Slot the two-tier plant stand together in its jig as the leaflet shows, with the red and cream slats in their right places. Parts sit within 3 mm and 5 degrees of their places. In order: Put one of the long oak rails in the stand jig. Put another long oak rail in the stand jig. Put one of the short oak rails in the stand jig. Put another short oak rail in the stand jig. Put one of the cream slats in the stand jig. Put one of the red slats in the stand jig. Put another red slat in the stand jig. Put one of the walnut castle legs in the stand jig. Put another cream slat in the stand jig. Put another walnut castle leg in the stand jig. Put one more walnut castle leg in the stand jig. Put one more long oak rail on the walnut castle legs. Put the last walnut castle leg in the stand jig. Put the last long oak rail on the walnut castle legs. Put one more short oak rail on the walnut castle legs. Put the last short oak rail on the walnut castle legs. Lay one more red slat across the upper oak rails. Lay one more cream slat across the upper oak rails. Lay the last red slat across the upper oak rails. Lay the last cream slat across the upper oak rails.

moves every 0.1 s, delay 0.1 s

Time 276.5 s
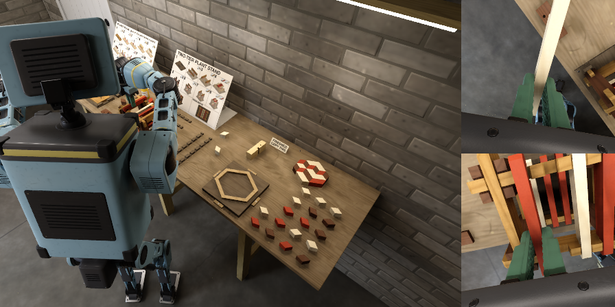C548 R375729541500600500575500434011e434674492 L317709557500600500600500497011e281669491

hold
hold
R500501500
R500502500
R500505500
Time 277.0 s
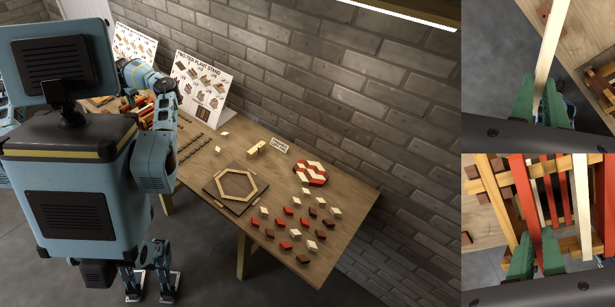C548 R375730541500600500575500434011e435674492 L317709557500600500600500497011e281669491

R500507501
R501509501
R501507501
R501505500
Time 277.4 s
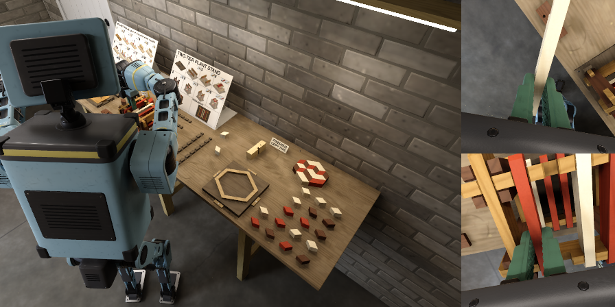C548 R375733541500600500575500434011e435675493 L317709557500600500600500497011e281669491

hold
hold
R500501501500500500515
R500500501500500500506
R500499501
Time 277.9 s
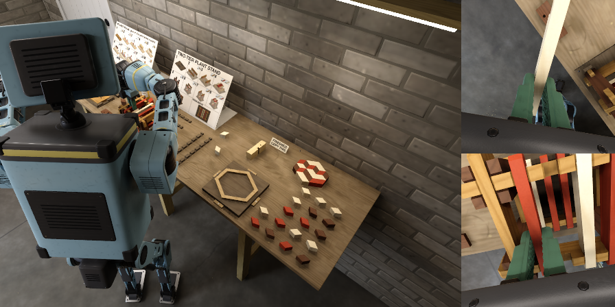C548 R375733541500600500575500434013e435676493 L317709557500600500600500497011e281669491

R500497500 L502499499
R500489500 L510501496500503500500
R502479498 L521502492500506500500
R510474490 L531504488500510500500
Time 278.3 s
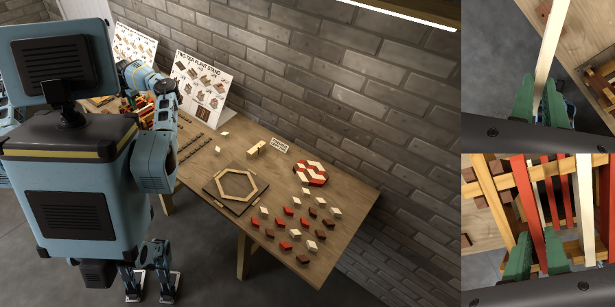C548 R375731542500600500575500434017e435675492 L318709556500600500600500495011e281669491

R520476481 L538505485500512500500
R529482472 L544506482500513500500
R533488466 L547506481500514500500
R535495463 L547506480500514499500
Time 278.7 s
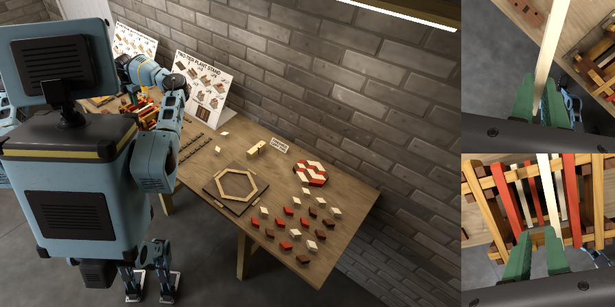C548 R382722534500600500575500434017e447669492 L334711550500600500598500479011e285670492

R534500463 L546507479500514499500
R534504463 L546508479500514500500
R534507463e542500484 L546510480500514500500
R534512463e541501482 L544511482500514500500
